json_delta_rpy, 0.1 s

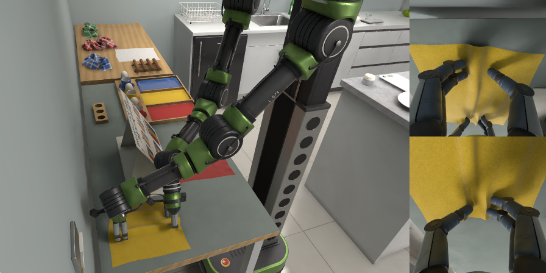R 467 197 816, 0 -1 -100, -9 -100 1, 27, tips 0 -17 142, 12 30 145, -12 23 145. L 641 181 816, 1 1 -100, -10 -100 -1, 36, tips 0 26 145, 12 -29 146, -12 -25 146. Base. Camera 659 824 1685, -34 -73 -60, -93 36 8

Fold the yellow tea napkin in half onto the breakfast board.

{"right": {"grip": 0.12, "thumb": {"thumb_x": 0.0, "thumb_y": -0.5, "thumb_z": 1.2}, "middle": {"middle_x": 0.0, "middle_y": -1.1, "middle_z": 0.0}}, "left": {"grip": 0.31, "thumb": {"thumb_x": 0.0, "thumb_y": -1.6, "thumb_z": 0.2}, "index": {"index_x": 0.0, "index_y": 1.3, "index_z": 0.0}, "middle": {"middle_x": 0.0, "middle_y": 1.6, "middle_z": -0.1}}}
